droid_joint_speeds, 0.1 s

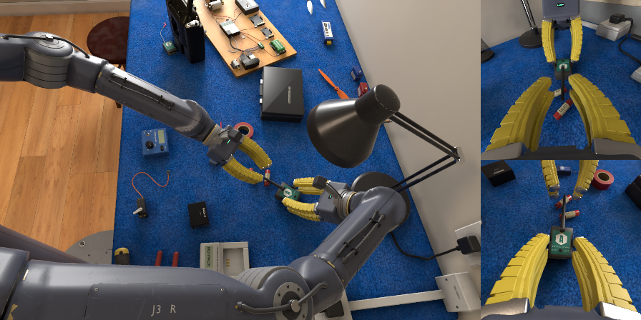R joints 44 49 -50 42 149 -109 100, 566 -485 29, -5 74 -67, 100 7 1, 42. L joints 57 -11 -98 54 130 -13 117, 560 -384 56, 13 -91 -40, -99 -14 0, 29. Camera 215 -515 811, 40 24 -89, 58 -81 5

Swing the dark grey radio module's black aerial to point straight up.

[0.00, 0.00, 0.00, 0.01, 0.00, 0.00, 0.00, 0.71, -0.08, -0.10, 0.11, -0.18, 0.01, -0.10, -0.09, 0.94]
